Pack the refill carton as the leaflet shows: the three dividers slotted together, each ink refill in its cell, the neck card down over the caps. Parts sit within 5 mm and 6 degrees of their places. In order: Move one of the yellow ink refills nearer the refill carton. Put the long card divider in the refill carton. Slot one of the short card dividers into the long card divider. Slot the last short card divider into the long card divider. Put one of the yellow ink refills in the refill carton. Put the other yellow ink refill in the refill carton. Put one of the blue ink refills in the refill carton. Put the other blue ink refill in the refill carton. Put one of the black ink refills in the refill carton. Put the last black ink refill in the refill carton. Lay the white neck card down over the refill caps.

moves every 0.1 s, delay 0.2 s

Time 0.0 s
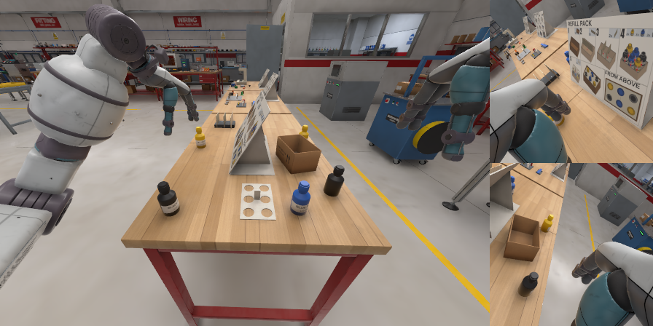C532 R584529324500600500530500595119t521486652i530630654m506630655e649546247 L445543383500600500470500405119t521513652i530370654m506370654e371572318 E517533

hold
R500498500 L500498500
R500492499e501489496 L500492500e500493500
R500485499e502479493 L500484499e501486499
R500477499e502472491 L499477499e501479498
R500473499501500500500e500470493 L500473498e502476499
R500469499e500468495 L500469500501500500500e503473501
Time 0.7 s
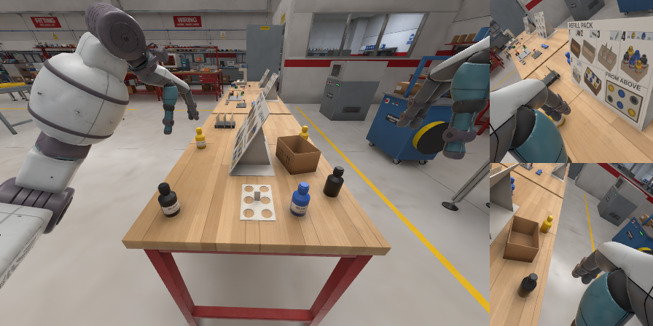C532 R584528325500600500530500595119t521486652i530630654m506630655e649542246 L445542384500600500470500405119t521513652i530370654m506370654e372571319 E517533

R500474500e499472496 L500474500e502476500
R500477500e499475496 L500478500e501479499
R499479500e499477496 L500480500e501479499
R500479500e499477496 L500479500e501479499
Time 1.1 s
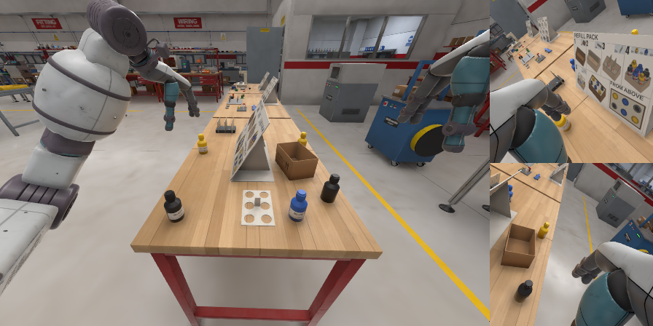C532 R585526327500600501530499595119t521486652i530630654m506630655e650541247 L445540386500600501470501405119t521513652i530370654m506370654e373571321 E517533

R500479500e499477496 L500479500e501479499
R500480500e500478496 L500480500e501480498
R500479500e499477496 L500479500e501479498
R500479500e499476496 L500478500e501478498
